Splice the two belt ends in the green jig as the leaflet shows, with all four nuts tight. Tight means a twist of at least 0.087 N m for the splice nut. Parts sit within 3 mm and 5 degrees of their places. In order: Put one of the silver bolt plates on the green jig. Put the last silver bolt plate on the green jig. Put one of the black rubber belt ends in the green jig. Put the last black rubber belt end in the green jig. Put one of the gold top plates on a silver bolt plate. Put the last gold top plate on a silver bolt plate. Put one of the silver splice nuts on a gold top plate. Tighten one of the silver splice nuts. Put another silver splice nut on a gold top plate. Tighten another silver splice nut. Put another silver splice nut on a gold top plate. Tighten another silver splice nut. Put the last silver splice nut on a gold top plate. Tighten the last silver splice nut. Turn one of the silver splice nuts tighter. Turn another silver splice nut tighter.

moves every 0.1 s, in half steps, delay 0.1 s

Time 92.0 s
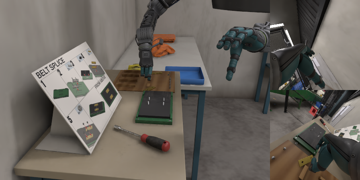C523 R509604530499600501497501400021t517522606i517572608m506543574r490541566e529528637 L552544399445557439539582542096t515512623i521394624m504394625r487393622e679547436

R504496499498580500500e563560500
R500498500498582502500
R502500502500582502500
R500500502500582502500
R500502502502582500500
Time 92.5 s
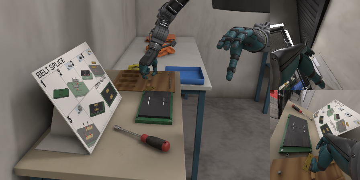C523 R510603530500600499429500430021t517522606i517572608m506543574r490541566e544542637 L552544399445557439539582542096t515512623i521394624m504394625r487393622e679547436

R502504502502582500500
R502506502502582500500
R502510502502580500500e556558421
R502512502502580500500e549550417
R502514502502580502500e545544411
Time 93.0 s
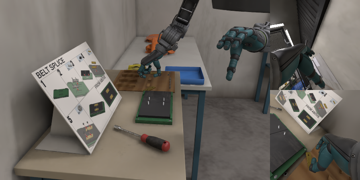C523 R510604531500600499401500486021t517522606i517572608m506543574r490541566e561560622 L552544399445557439539582542096t515512623i521394624m504394625r487393622e679547436

R502514502502580500500e543540408
R502512502500576500500e535530411
R502510502500568500500e527522419
R502510502502552500500e518512437
R502506502502536500500e510508457
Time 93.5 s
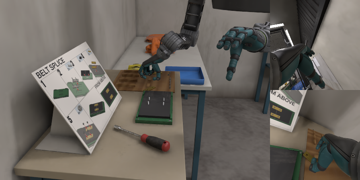C523 R511607532499600498417500555021t517522606i517572608m506543574r490541566e571568601 L552544399445557439539582542096t515512623i521394624m504394625r487393622e679547436

R500502500502518500500
hold
hold
R498510498500502500500
R496522499
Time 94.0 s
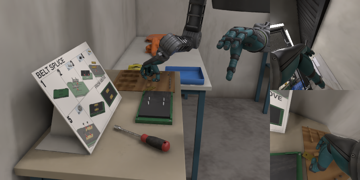C523 R511608532499600500427500568021t517522606i517572608m506543574r490541566e573569595 L552544399445557439539582542096t515512623i521394624m504394625r487393622e679547436

R491534498502504498500
R491540498
R493542497
R498536498500502500500
R500526500
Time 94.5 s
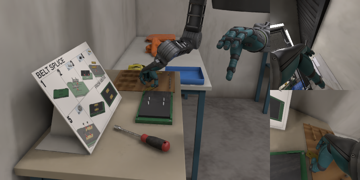C523 R510615532501600500429500570021t517522606i517572608m506543574r490541566e573570593 L552544399445557439539582542096t515512623i521394624m504394625r487393622e679547436

R498516500
hold
R500502500
hold
hold
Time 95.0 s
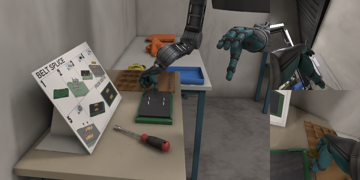C523 R510620532501600500429500571021t517522606i517572608m506543574r490541566e573570593 L552544399445557439539582542096t515512623i521394624m504394625r487393622e679547436

hold
Rt501505500i501495500
hold
Ri500495500
Rt500502500i500495500
Ri500495500
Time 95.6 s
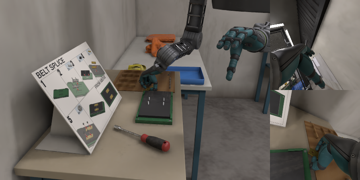C523 R510620532501600500429500571014t517526606i518567608m506543574r490541566e573570593 L552544399445557439539582542096t515512623i521394624m504394625r487393622e679547436

Rt500502500i501495500
Rt500503500i501495500
Rt500504500i500495500
Rt500501499i500497498m500500499
Rt501505497i501494496m500500497r500500498
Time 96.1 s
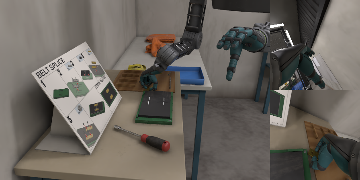C523 R510620532500600500429500571010t517528607i518562609m506543574r490541566e573570593 L552544399445557439539582542096t515512623i521394624m504394625r487393622e679547436

Rt501509495i502491494r500500497
Rt501509496m500500497
Rm500500497r500500497
Rm500500497r500500497
Rt500508496m500500497
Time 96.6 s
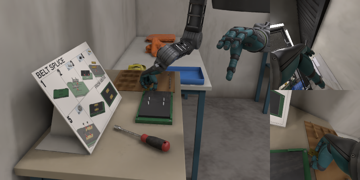C523 R510620532501600500429500571010t518529607i518563608m507543570r490541563e573570593 L552544399445557439539582542096t515512623i521394624m504394625r487393622e679547436

Rm500500497r500500497
hold
R500496500m500500497r500501497
R500488500
R500468500
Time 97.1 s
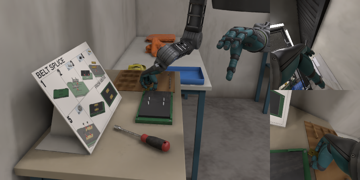C523 R510619532501600500429500571010t518529607i518563608m507543565r490541558e573570593 L552544399445557439539582542096t515512623i521394624m504394625r487393622e679547436

R500452502m500501498r499501499
R500450500
R500460500e491498504
R500478500
R500492500
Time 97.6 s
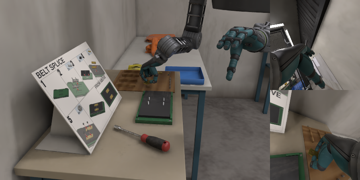C523 R510609532500600500429500571010t518529607i518563608m507544563r489542556e572570593 L552544399445557439539582542096t515512623i521394624m504394625r487393622e679547436

hold
hold
hold
R500498488500494500500
R499494474500488500500
R496492450498480500500
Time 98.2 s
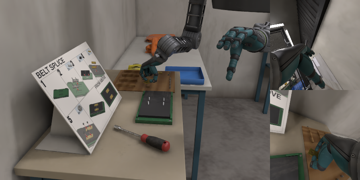C523 R510609531500600500428500570010t518529607i518563608m507544563r489542556e572569593 L552544399445557439539582542096t515512623i521394624m504394625r487393622e679547436

R494490432498472500500
R495490413498466500500
R495490405498462500500
R494494401496460501500
R494498401496460499500e465492458
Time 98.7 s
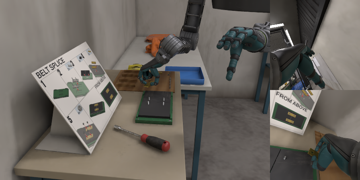C523 R509607513500600499414501550010t518529607i518563608m507544563r489542556e566569585 L552544399445557439539582542096t515512623i521394624m504394625r487393622e679547436

R493500404498460498500
R492502408498462498500
R495508424496470499500
R497514444496478501500
R499514465498486500500
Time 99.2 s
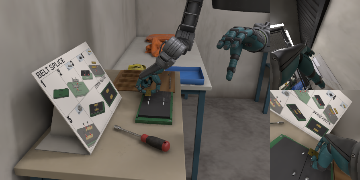C523 R508607490502600498402502520010t518529607i518563608m507544563r489542556e559567573 L552544399445557439539582542096t515512623i521394624m504394625r487393622e679547436

R499514484
hold
hold
hold
R500502500498500500500
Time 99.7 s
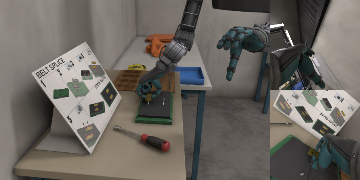C523 R508610485502600497401503514010t518529607i518563608m507544563r489542556e558566571 L552544399445557439539582542096t515512623i521394624m504394625r487393622e679547436

R498504500494500499500e488500513
R498506502494502499500e482498514
Re480496510
R502504500
R502506500
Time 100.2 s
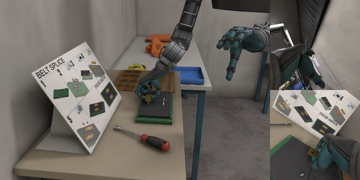C523 R507611485502600494401503515010t518529607i518563608m507544563r489542556e556566573 L552544399445557439539582542096t515512623i521394624m504394625r487393622e679547436

R500508500
R500508500
R500508500
R500510500
R500510500
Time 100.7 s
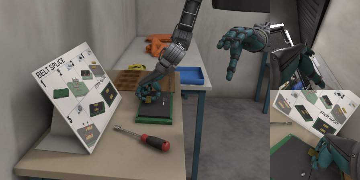C523 R507612485502600494401503514010t518529607i518563608m507544563r489542556e555566574 L552544399445557439539582542096t515512623i521394624m504394625r487393622e679547436

R500510500
hold
hold
R500500500
hold
Rt499508495i502490495m500501500r500501499
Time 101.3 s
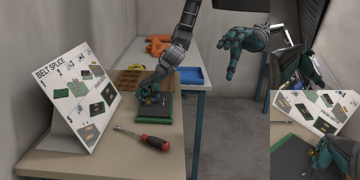C523 R507614485502600494401503514010t518529607i518563608m507544563r489542556e556566573 L552544399445557439539582542096t515512623i521394624m504394625r487393622e679547436

Rt499506497i501492496
Rt500502499i501497499m500500499r501500500
Rt501499500i500501500m500499500r500499501
Rt500496500i500503500
Rt499494500i499506500
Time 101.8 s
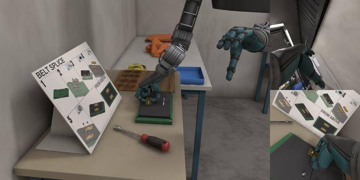C523 R507614485502600494401503514010t518529607i518563608m507545562r490543556e556566573 L552544399445557439539582542096t515512623i521394624m504394625r487393622e679547436

Rt499493501i499509500m500499505r500499504
Rt499496499i499506499m500499507r501498506
Rm500499507r501498506
Rt500500499m500500506r500499505
Rm500501504
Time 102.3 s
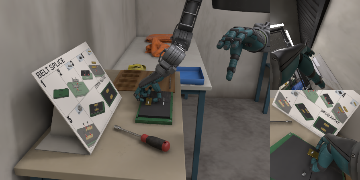C523 R507614485502600494401503514021t517521607i517572608m507543569r490540562e556566573 L552544399445557439539582542096t515512623i521394624m504394625r487393622e679547436

Rm500501503r500500502
R500498500
R500494500r500500501
R500482500
R500472502500498500500
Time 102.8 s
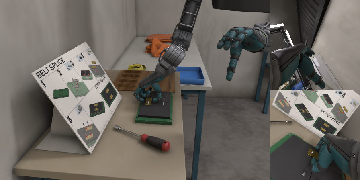C523 R507614485502600494401503514022t517521606i517572607m507544574r490540565e556566573 L552544399445557439539582542096t515512623i521394624m504394625r487393622e679547436

R503462514500494500500
R506460531502486500500e482500544
R512468559502474500500e472498583
R515482583502462500500e475492617
R519494602502454500500e482484644
